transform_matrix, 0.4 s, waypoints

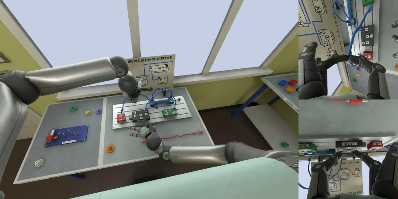R 478 -51 107, 70 9 -71, -11 99 2, 29, tips 0 -25 145, 23 102 130, 0 22 146, -23 102 129. L 602 -27 310, 49 -14 -86, -82 25 -51, 1, tips 0 11 129, 23 -82 143, 0 -7 131, -23 -82 143. Base. Camera 129 -15 845, 61 -11 -79, -18 -98 0
right matrix: -0.706 -0.107 0.700 0.478 -0.065 0.994 0.086 -0.051 -0.705 0.015 -0.709 0.107; gripper: 0.029; thumb: 0.000 -0.025 0.145; index: 0.023 0.102 0.130; middle: 0.000 0.022 0.146; ring: -0.023 0.102 0.129
left matrix: -0.290 -0.822 0.489 0.602 -0.957 0.251 -0.145 -0.027 -0.004 -0.510 -0.860 0.310; gripper: 0.001; thumb: 0.000 0.011 0.129; index: 0.023 -0.082 0.143; middle: 0.000 -0.007 0.131; ring: -0.023 -0.082 0.143
base: 0.000 0.000 0.000

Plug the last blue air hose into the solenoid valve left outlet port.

right matrix: -0.711 0.052 0.701 0.488 0.084 0.996 0.011 -0.010 -0.698 0.067 -0.713 0.110; gripper: 0.030; thumb: 0.000 -0.025 0.144; index: 0.023 0.103 0.129; middle: 0.000 0.023 0.146
left matrix: -0.290 -0.818 0.497 0.603 -0.957 0.248 -0.150 -0.065 -0.001 -0.519 -0.855 0.303; thumb: 0.000 0.008 0.127; middle: 0.000 -0.002 0.127
